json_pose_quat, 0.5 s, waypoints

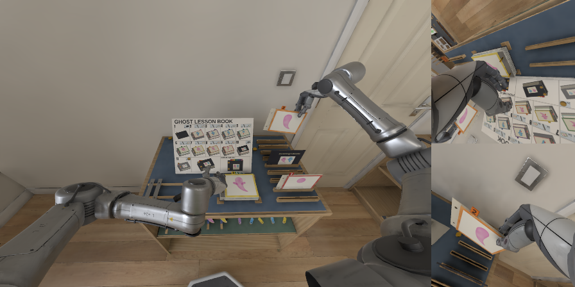R 669 -552 1100, -1 11 -99, 98 -18 -3, 0, tips 17 41 134, 25 57 136, 7 56 134, -11 55 132. L 516 -85 955, 97 -12 -23, 25 60 76, 36, tips 14 -25 134, 26 -77 135, 7 -77 135, -11 -43 71. Base. Head -12 41. Camera 138 -20 1462, 73 -15 -67, -20 -98 0
{"right": {"position": [0.669, -0.552, 1.100], "rotation": [0.047, -0.768, -0.638, -0.032], "gripper": 0.000, "thumb": [0.017, 0.041, 0.134], "index": [0.025, 0.057, 0.136], "middle": [0.007, 0.056, 0.134], "ring": [-0.011, 0.055, 0.132]}, "left": {"position": [0.516, -0.085, 0.955], "rotation": [0.577, 0.381, 0.684, 0.233], "gripper": 0.036, "thumb": [0.014, -0.025, 0.134], "index": [0.026, -0.077, 0.135], "middle": [0.007, -0.077, 0.135], "ring": [-0.011, -0.043, 0.071]}, "base": [0.000, 0.000, 0.000], "head": [-0.205, 0.724]}

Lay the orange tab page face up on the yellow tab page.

{"right": {"position": [0.605, -0.494, 1.095], "rotation": [0.145, -0.759, -0.627, -0.096], "thumb": [0.020, 0.067, 0.123], "index": [0.022, 0.043, 0.130], "middle": [0.006, 0.050, 0.131], "ring": [-0.011, 0.051, 0.130]}, "left": {"position": [0.519, -0.083, 0.972], "rotation": [0.686, 0.490, 0.437, 0.313], "ring": [-0.011, -0.043, 0.070]}}
